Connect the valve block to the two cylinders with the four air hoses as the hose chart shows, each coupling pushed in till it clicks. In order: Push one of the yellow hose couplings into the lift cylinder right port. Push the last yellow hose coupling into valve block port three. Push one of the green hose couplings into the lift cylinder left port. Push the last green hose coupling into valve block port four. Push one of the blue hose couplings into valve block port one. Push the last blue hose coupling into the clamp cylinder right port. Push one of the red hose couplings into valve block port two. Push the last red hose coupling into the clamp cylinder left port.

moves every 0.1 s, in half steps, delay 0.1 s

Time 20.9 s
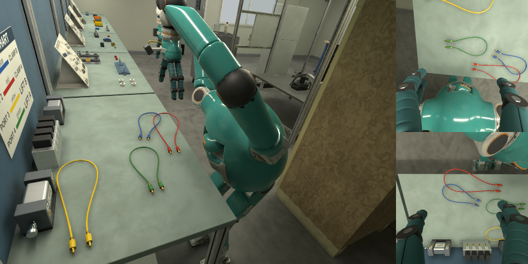C532 R467568509500600500546500411126t500425646i512574647m488574647e510547558 L484565422500600500454500589126t500575645i512426647m488426647e528543373

hold
R502494501e509490499 L502492501
R504478501499500502500e516474497 L504476501499500502500e507476505
R506458502e518456498 L506458502e510460508
R506446502499500502500e518446498 L506446502499500502500e510452512
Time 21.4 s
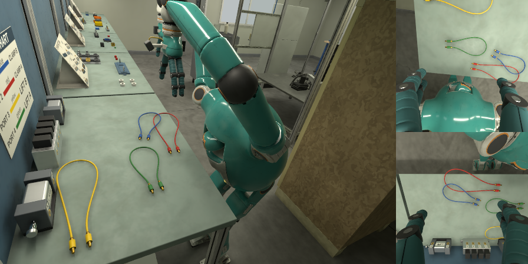C532 R468564509500600499546500411126t500425646i512574647m488574647e511544557 L484561422499600499454500589126t500575645i512426647m488426647e529541374

R504444501e517442495 L503444503e512450515
R500454500e513444498 L499454502e509456512
R496466499e511446500 L498466499e507462505
R492482497501500498500e508450503 L493484495501500498500e506470500
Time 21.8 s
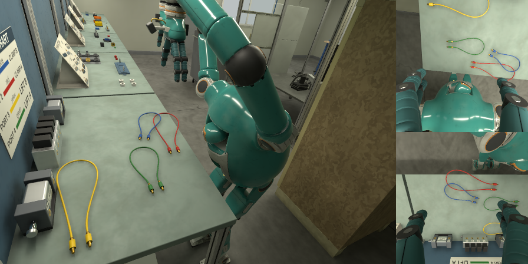C532 R468554509499600499546500411126t500425646i512574647m488574647e515532556 L485551422499600499454500589126t500575645i512426647m488426647e531530377

R491498497 L489502494
R492506497501500498500 L492508497501500498500
L496506499
hold
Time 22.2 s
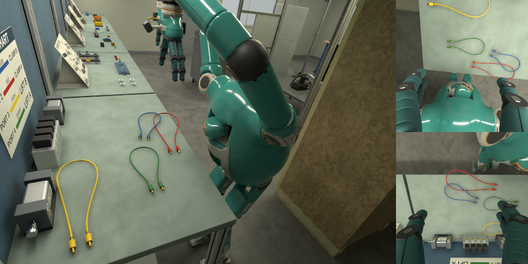C532 R467553508501600500546500411126t500425646i512574647m488574647e515526556 L483550421501600500454501589126t500575645i512426647m488426647e531527376

hold
R482512485t500506500i500494500m500494500e475504497 L511510483e514498478
R460528469t500512500i500488500m500488500e449508494 L514526461e529500455
R450534461t500511500i500489500m500489500e438510488 L521544437e538510431
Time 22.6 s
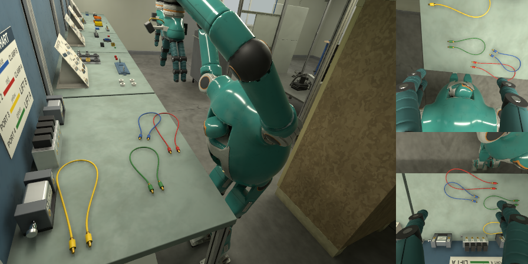C532 R464554507500600500546500411125t500428646i512570647m488570647e513526556 L485551419500600499454500589126t500575645i512426647m488426647e533527375

R450532461t500510499i500490499m500490499e442510485 L528554423
R454532462t500507500i500489500m500489500e447512483 L533558414
R455532465t500506500i500489500m500489500e458506476 L533558414
R453534464t500505500i500488500m500488500e466500471 L533560416
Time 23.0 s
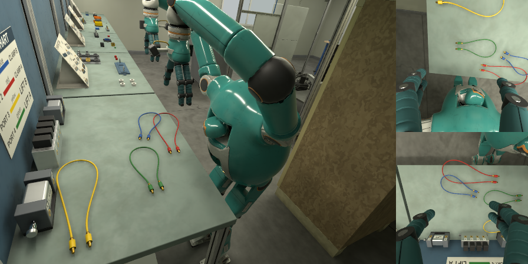C532 R454562498501600500546500411098t500441646i512556647m488556647e501528552 L491563403500600500454500589126t500575645i512426647m488426647e542531359

R452532463t500506500i500489500m500489500e462502471 L533558416
R452532463t500507500i500489500m500489500e455510473 L533558416
R453534464t500508500i500488500m500488500e460510470 L533558416
R453534464t500509500i500488500m500488500e461510467 L533560416
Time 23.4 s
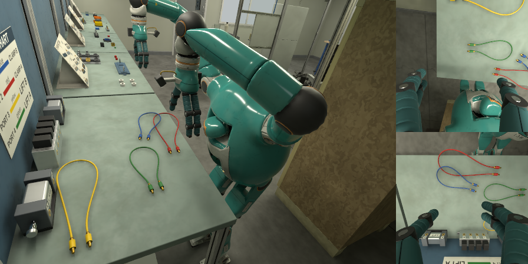C532 R444569490501600500546500411077t500448646i512543647m488543647e492529546 L498576385500600500454500589126t500575645i512426647m488426647e554540343

R453532464t500509500i500488500m500488500e464510464 L533560416
R452532463t500509500i500488500m500488500e462514463 L533560416
R452534463t500509500i500488500m500488500e458520463 L532558418
R452534463t500511500i500494500m500494500e458522463 L526544433
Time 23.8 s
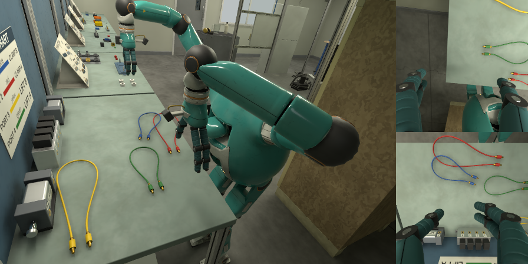C532 R435575483501600500546500411056t500457646i512530647m488530647e484531537 L505588369500600500454500589126t500575645i512426647m488426647e568549334

R455532467t500512500i500494500m500494500e459528466 L517532453
R471520479t500512500e473522482 L509516476
Rt500503500i500498500m500498500 L503506492
Rt500507498i500494498m500494498
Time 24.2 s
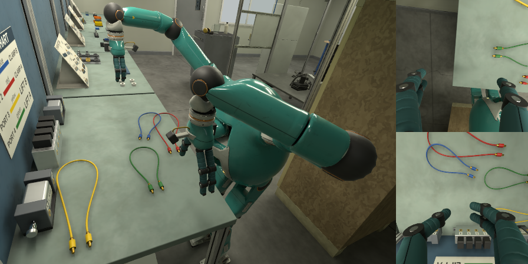C532 R426582476501600500546500411035t500470646i512522647m488522647e476537530 L509595358500600500454500589126t500575645i512426647m488426647e577554330

Rt500504500i500499500m500499500
Rt500507499i500496499m500496499
Rt500511497i500493498m500493498
Rt500501500i500502500m500502500
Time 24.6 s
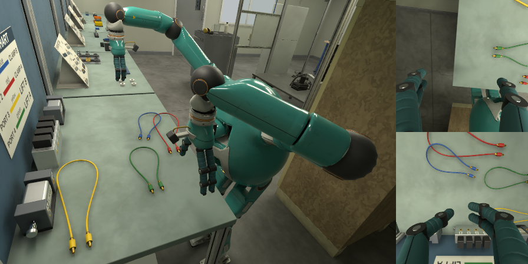C532 R426582476500600500546500411024t500478645i512519646m488519646e476536531 L509595358500600500454500589126t500575645i512426647m488426647e577554330

R500498500
Rt500496502
hold
hold
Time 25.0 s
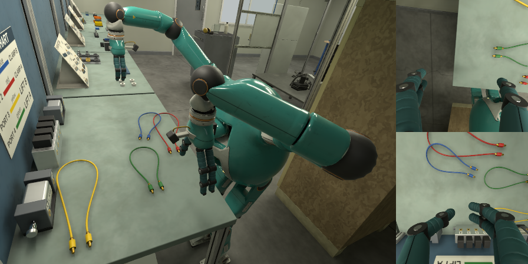C532 R426581476500600500546500411026t500478645i512521646m488521646e476536531 L509595358500600500454500589126t500575645i512426647m488426647e577554330

B500500503
B502501512
B504501525
B505502538
B506503550
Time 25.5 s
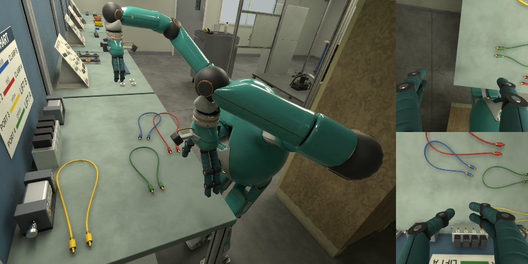C532 R425581471500600500549500413026t500478646i512521646m488521646e473536527 L512595356500600499451500587126t500575645i512426647m488426647e581554330

R501500498 B508504559
B509504567
B510504573
B510504576
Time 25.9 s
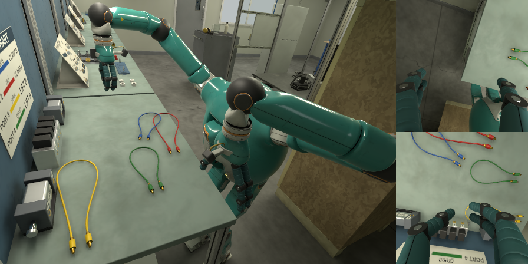C532 R424581443500600500563500423026t500478646i512521646m488521646e461536507 L529595345500600499437500578126t500575645i512426647m488426647e601554332

B510505576
B509505574
B509504570
B508504563
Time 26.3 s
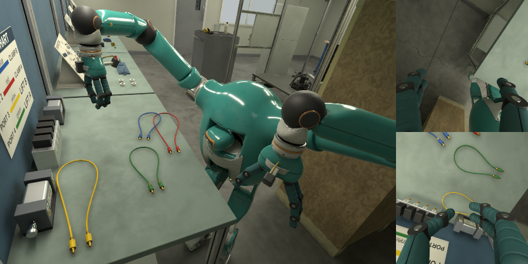C532 R429581407500600500579500439026t500478646i512521646m488521646e452536478 L554595335500600500421500561126t500575645i512426647m488426647e627554339

B507503554
B506502544
B505502533
B503501520
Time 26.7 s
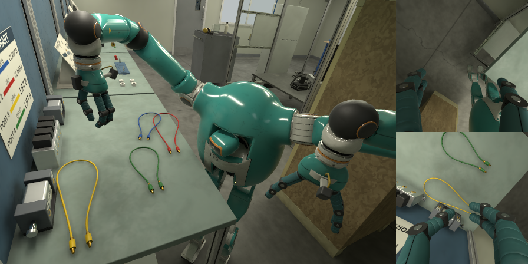C532 R439581382500600500588500453026t500478646i512521646m488521646e449536455 L574595332500600500412500547126t500575645i512426647m488426647e645554348

hold
hold
B500500500
hold
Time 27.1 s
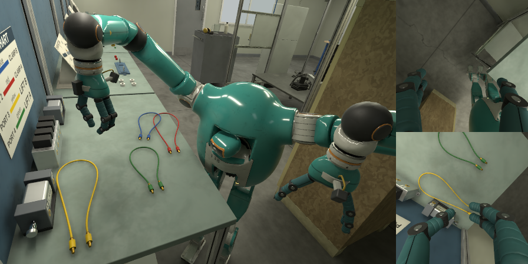C532 R441581377500600500590500456026t500478646i512521646m488521646e448536451 L578595332500600500410500544126t500575645i512426647m488426647e649554350

hold
R497502501497498497500
R494502504494498494500
R494504506493498491500
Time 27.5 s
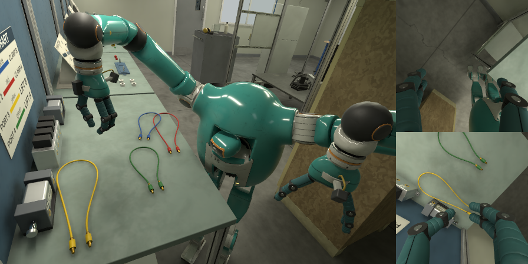C532 R441582377501600499590499457026t500478646i512521646m488521646e448537451 L578595332500600500410500544126t500575645i512426647m488426647e649554351

R492506505491498488500e491504520
R492506505490496488500e491502524
R491506507488496487500e487506529
R488506509485496484500e481512534
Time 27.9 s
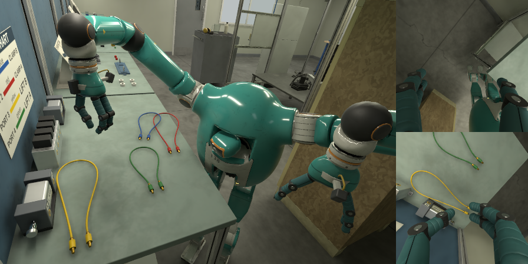C532 R440582378508599494590490458026t500478646i512521646m488521646e446538455 L578595332500600500410500544126t500575645i512426647m488426647e649554351

R486508510482496481500e479516535
R486508510478496479500e479518541
R488510509476498478500e477524547
R488506509472498477500e476526549
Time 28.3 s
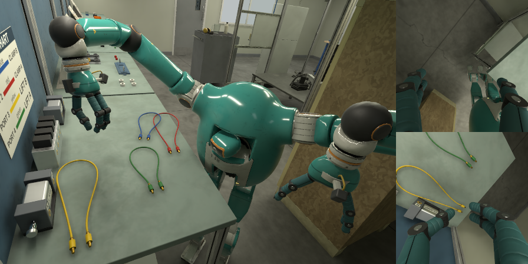C532 R437584380523595481589471464026t500478646i512521646m488521646e441541463 L578595332500600500410500544126t500575645i512426647m488426647e649554351

R485508507470498476500e476532549
R483510507467498473500e475538551
R483508505465500473500e476542553
R483506505461504473500e476548555
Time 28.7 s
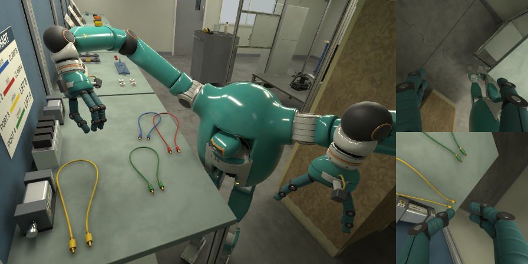C532 R435585381537586464583452472026t500478646i512521646m488521646e436548473 L578595332500600500410500544126t500575645i512426647m488426647e649554351

R482510504459506472500e478556556
R478510501458508470500e478564554
R475510499456512469500
R472514501456514469500
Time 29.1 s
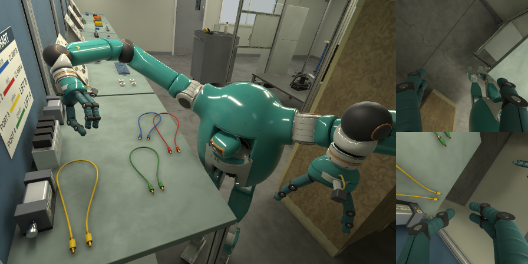C532 R431587381553558438568427490026t500478646i512521646m488521646e431559485 L578595332500600500410500544126t500575645i512426647m488426647e649554351

R471518498456518469500e486582546
R470522495458522468500e489592543
R469530491459526466500e492596533
R467542490464528464500e496600528
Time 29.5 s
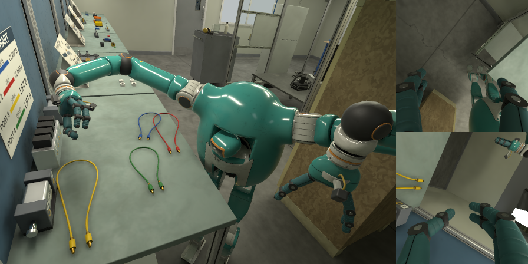C532 R425589380553521418548413509026t500478646i512521646m488521646e428576495 L578595332500600500410500544126t500575645i512426647m488426647e649554351

R471550487469530461500e503610522
R479560482474530461500e508612513
R490574475481530459500e514614503
R503586467486528457500e519614494
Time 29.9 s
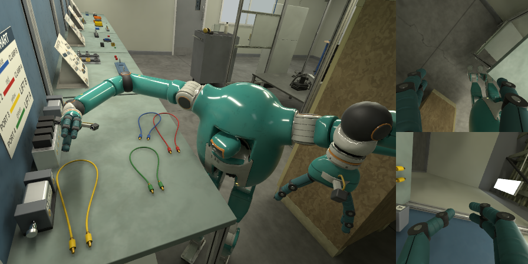C532 R418599376535488407525406522026t500478646i512521646m488521646e428599499 L578595332500600500410500544126t500575645i512426647m488426647e649554350

R521600459493524455500e526616486
R544606448502518454500e532614476
R573604435509512457500e537610462
R593608413519506464500e536602441
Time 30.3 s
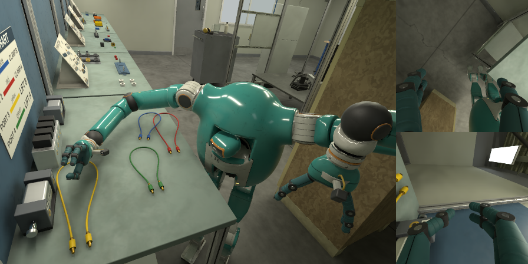C532 R422619367512475404497403525026t500478646i512521646m488521646e433624496 L578595332500600500410500544126t500575645i512426647m488426647e649554351

R590596392532502488500e522572416
R562572388539500516500e499532404
R529552398541500538500e482498404
R508540407542498547500e475480404
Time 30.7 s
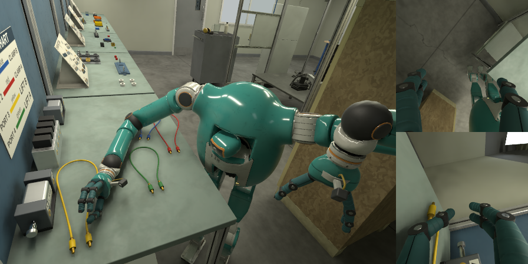C532 R440639346507494400488401505026t500478646i512521646m488521646e438640479 L578595332500600500410500544126t500575645i512426647m488426647e649554351

R500502500502500501500
hold
hold
hold
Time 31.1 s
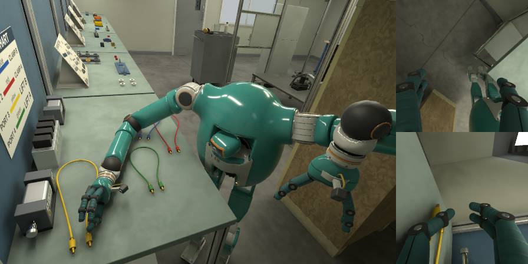C532 R441640344507497400491400503026t500478646i512521646m488521646e438640477 L578595333500600499410500544126t500575645i512426647m488426647e649554351

hold
R497464501502500505500
R497432501505500508500
R499430502510502512500
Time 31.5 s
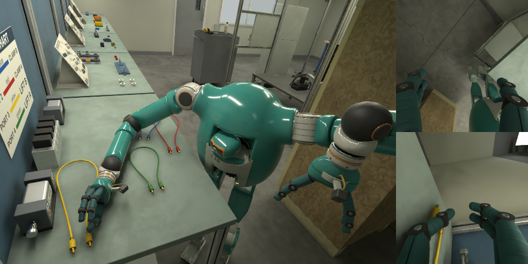C532 R440638344507498400492400502026t500478646i512521646m488521646e437639477 L578595332500600500410500544126t500575645i512426647m488426647e649554351

R502450501515502516500
R500460500520498522500
R500466500524496528500
R500472500523496530500
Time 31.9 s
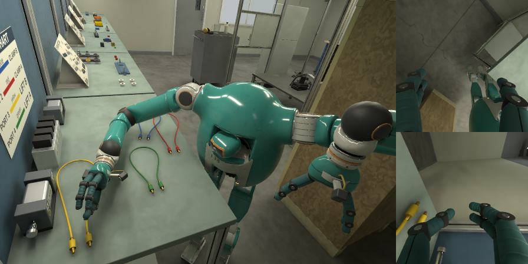C532 R441626344506509401504400491026t500478646i512521646m488521646e431629476 L578595332500600500410500544126t500575645i512426647m488426647e649554351

R501478498524494528500
R501482498525492526500
R500482500522492527500
R500486500522490527500
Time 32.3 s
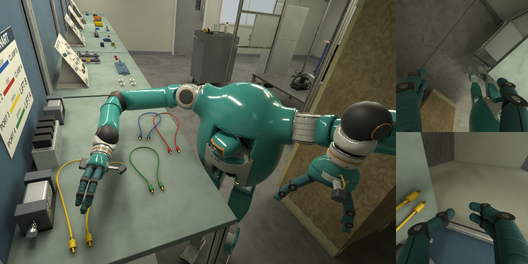C532 R441621344506527404526407475026t500478646i512521646m488521646e423608473 L578595332500600500410500544126t500575645i512426647m488426647e649554351

R500490500522488527500
R498492499523486525500
R498494499525486526500
R500494500524484528500
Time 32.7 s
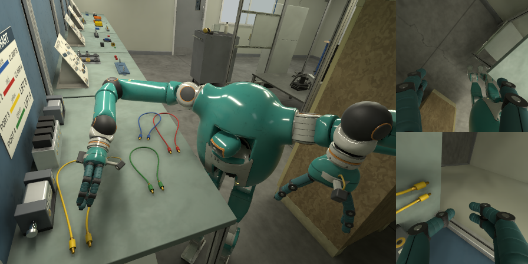C532 R441619344507544410546419464026t500478646i512521646m488521646e421593470 L578595332500600500410500544126t500575645i512426647m488426647e649554351

R503498499522482527500
R501500498521482525500
R499502497523480525500
R497502497522480523500
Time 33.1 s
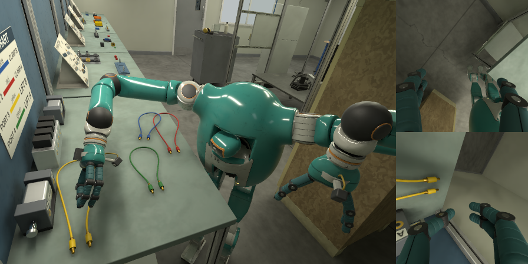C532 R441619344507559420566437459026t500478646i512521646m488521646e421588464 L578595332500600500410500544126t500575645i512426647m488426647e649554351

R498504495520480522500
R496506494520480522500
R493506495522478523500
R491508495522478523500
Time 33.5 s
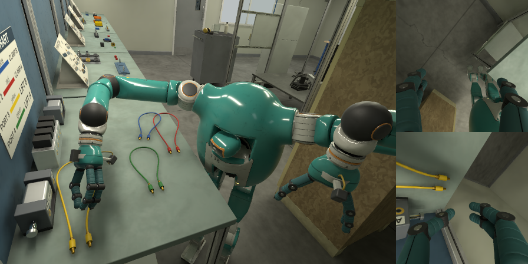C532 R440620343507572431581455462026t500478646i512521646m488521646e421587457 L578595332500600500410500544126t500575645i512426647m488426647e649554351

R492508493522476523500
R492510493522476521500
R490508492521476518500
R490510492519474518500
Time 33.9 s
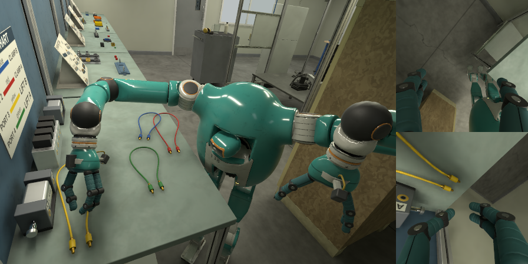C532 R439622343506582442592473471026t500478646i512521646m488521646e423587448 L578595332500600500410500544126t500575645i512426647m488426647e649554351

R488510491519474518500
R488512491520474516500
R488512491520474516500
R488512491520474516500
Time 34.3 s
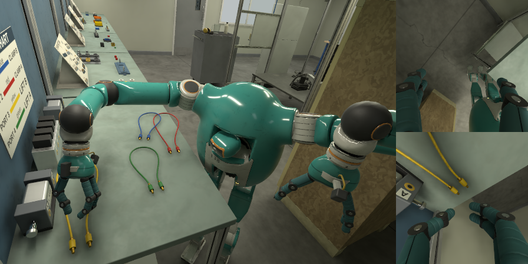C532 R436625341504591458599490489026t500478646i512521646m488521646e425586439 L578595332500600500410500544126t500575645i512426647m488426647e649554351

R488512491521472514500
R488514491521472512500
R490516492519472511500
R490514492520470509500
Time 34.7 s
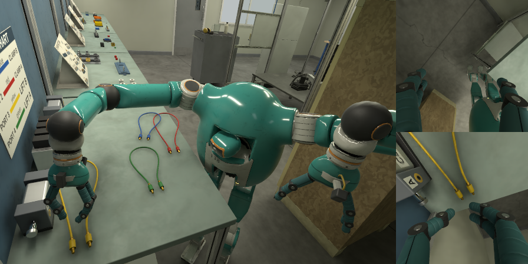C532 R433628340502596473600500509026t500478646i512521646m488521646e429586429 L578595332500600500410500544126t500575645i512426647m488426647e649554351

R490514492521470507500
R492516493519470507500
R492518493517470506500
R494518494516472504500
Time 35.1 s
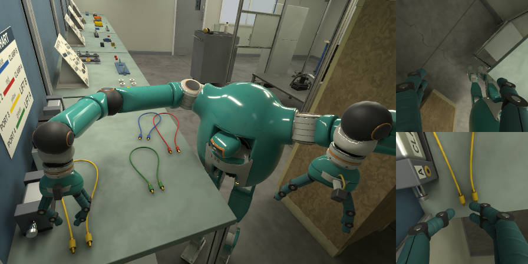C532 R431631339501599488595503532026t500478646i512521646m488521646e434585420 L578595332500600500410500544126t500575645i512426647m488426647e649554351

R496516494514476503500
R497518497512482502500
R496518499508488501500
R498510499
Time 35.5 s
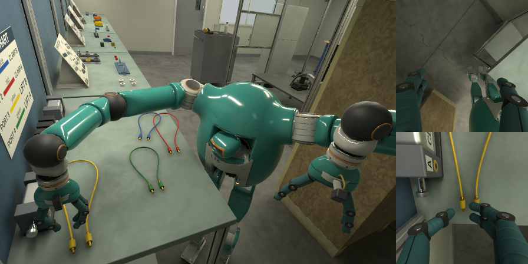C532 R430635338500600498587501549026t500478646i512521646m488521646e439586413 L578595332500600500410500544126t500575645i512426647m488426647e649554351

R500504500500498500500
hold
R500500500
hold
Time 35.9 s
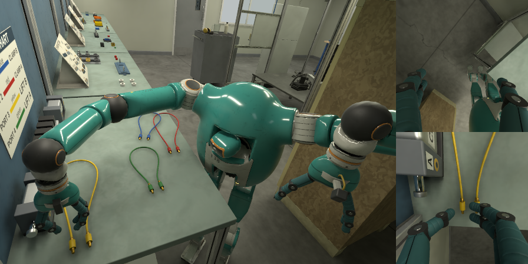C532 R430637338500600500586500551026t500478646i512521646m488521646e440586412 L578595332500600500410500544126t500575645i512426647m488426647e649554351

hold
R501518498
R501538496502502501500
R501556496
R502562494500502500500
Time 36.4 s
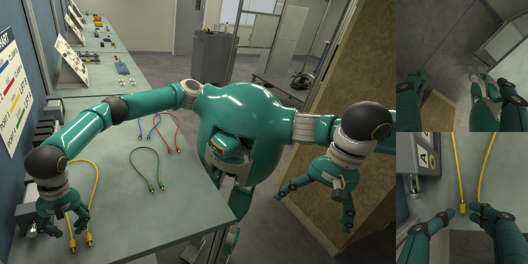C532 R430642337500600501586500550026t500478646i512521646m488521646e440588411 L578595332500600500410500544126t500575645i512426647m488426647e649554351

R503554497
R502536501e500512500
R499516502
hold
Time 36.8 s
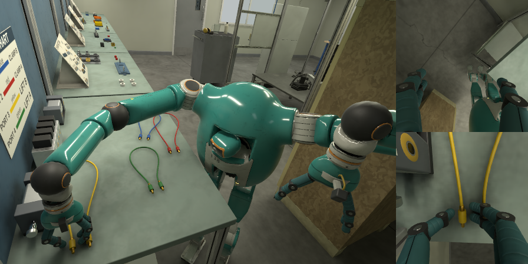C532 R431652337500600501587500550026t500478646i512521646m488521646e441593411 L578595332500600500410500544126t500575645i512426647m488426647e649554351

R500502500
hold
hold
hold
Rt500505500i500496501m500496501
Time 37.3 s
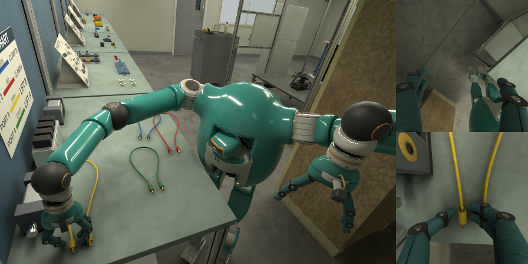C532 R431652337500600500587500550026t500478646i512521646m488521646e441593411 L578595332500600500410500544126t500575645i512426647m488426647e649554351

R500502500
Rt500505500i500495500m500496500
Rt500505500i500494500m500494500
Rt500505500i500494500m500494500
